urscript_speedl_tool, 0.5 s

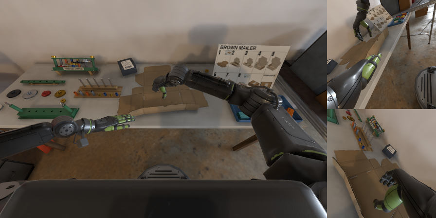R -20 471 438, -2 100 3, -62 -4 79, 52, tips 15 14 124, 21 81 125, 4 81 125, -12 82 122, -27 83 109. L -224 535 220, 22 97 -10, -70 9 -71, 30, tips 56 -104 74, 27 -143 97, 4 -154 102, -18 -145 97, -40 -120 88. Base. Head 0 55. Camera 1298, 0 82 57, 100 0 0

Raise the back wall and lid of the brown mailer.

speedl(in_tool([0.072, -0.017, -0.003, -0.07, -0.02, 0.50]), a=5) # right
rq_move(116) # right
set_thumb([0.000, 0.000, 0.000]) # right
set_index([0.000, 0.000, 0.000]) # right
set_middle([0.000, 0.000, 0.000]) # right
set_ring([0.000, 0.000, 0.000]) # right
set_little([0.000, 0.000, 0.000]) # right
speedl(in_tool([-0.060, -0.004, -0.039, 0.14, 0.45, -0.18]), a=5) # left
rq_move(177) # left
set_thumb([0.000, 0.000, 0.000]) # left
set_index([0.000, 0.000, 0.000]) # left
set_middle([0.000, 0.000, 0.000]) # left
set_ring([0.000, 0.000, 0.000]) # left
set_little([0.000, 0.000, 0.000]) # left
set_base([0.000, 0.000, 0.000])
set_head([0.00, 0.00])
